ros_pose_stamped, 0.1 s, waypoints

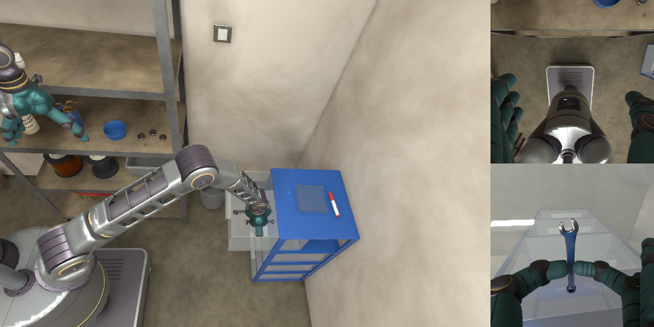R 329 -907 675, 12 -19 -97, 99 1 12, 5, tips 0 -20 208, 37 137 227, 0 13 211, -37 137 228. L 452 -24 1184, 0 0 -100, 0 -100 0, 202, tips 0 120 232, 37 -117 234, 0 -117 234, -37 -117 234. Camera -264 -627 2049, 57 -13 -81, -5 -99 13
right_pose: {position: {x: 0.3287, y: -0.9066, z: 0.6753}, orientation: {x: 0.704, y: 0.701, z: -0.024, w: 0.111}}
right_gripper: {position: 0.0052}
right_thumb: {thumb_x: 0.0000, thumb_y: -0.0203, thumb_z: 0.2082}
right_index: {index_x: 0.0368, index_y: 0.1375, index_z: 0.2273}
right_middle: {middle_x: 0.0000, middle_y: 0.0132, middle_z: 0.2109}
right_ring: {ring_x: -0.0368, ring_y: 0.1370, ring_z: 0.2275}
left_pose: {position: {x: 0.4519, y: -0.0239, z: 1.1842}, orientation: {x: -1.000, y: 0.000, z: 0.001, w: 0.001}}
left_gripper: {position: 0.2017}
left_thumb: {thumb_x: 0.0000, thumb_y: 0.1196, thumb_z: 0.2318}
left_index: {index_x: 0.0368, index_y: -0.1169, index_z: 0.2345}
left_middle: {middle_x: 0.0000, middle_y: -0.1169, middle_z: 0.2345}
left_ring: {ring_x: -0.0368, ring_y: -0.1169, ring_z: 0.2345}

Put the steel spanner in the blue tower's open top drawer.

right_pose: {position: {x: 0.3286, y: -0.9053, z: 0.6920}, orientation: {x: 0.704, y: 0.701, z: -0.023, w: 0.110}}
right_gripper: {position: 0.0160}
right_thumb: {thumb_x: 0.0000, thumb_y: -0.0238, thumb_z: 0.2082}
right_index: {index_x: 0.0369, index_y: 0.1523, index_z: 0.2171}
right_middle: {middle_x: 0.0000, middle_y: 0.0188, middle_z: 0.2109}
right_ring: {ring_x: -0.0369, ring_y: 0.1522, ring_z: 0.2172}
left_pose: {position: {x: 0.4519, y: -0.0242, z: 1.1842}, orientation: {x: -1.000, y: 0.000, z: 0.000, w: 0.001}}
